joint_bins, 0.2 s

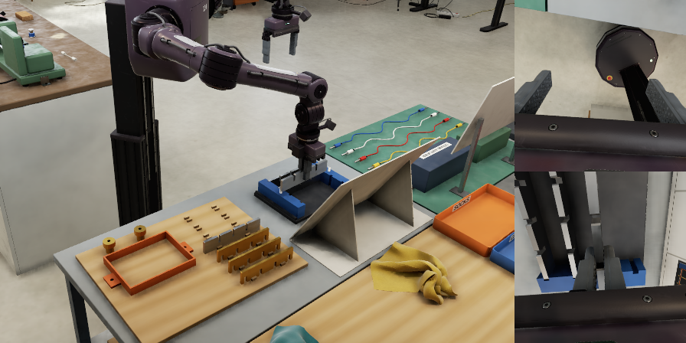R joints 91 35 -109 83 -69 3 -97, 538 -194 105, 1 3 -100, 82 -57 -1, 8. L joints 142 21 -111 114 -69 43 151, 387 49 378, 0 1 -100, -51 -86 -1, 110. Torso joints 843. Base. Camera 721 -1591 962, -20 83 -52, 97 26 5

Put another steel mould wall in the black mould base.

124 112 128 111 130 130 126 0 128 128 128 128 128 128 128 255 128 128 128 128
